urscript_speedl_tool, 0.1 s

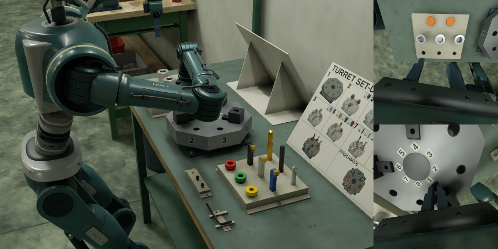R -14 691 1373, 0 100 0, -17 0 -98, 8. L -134 516 1723, 0 100 0, 12 0 -99, 54. Base. Camera 798, -2 47 88, 100 4 0

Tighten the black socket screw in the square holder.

speedl(in_tool([0.000, 0.000, 0.000, 0.01, -0.03, 2.07]), a=5) # right
rq_move(255) # right
speedl(in_tool([0.000, 0.000, 0.000, 0.00, 0.00, 0.00]), a=5) # left
rq_move(131) # left
set_base([0.000, 0.000, 0.00])
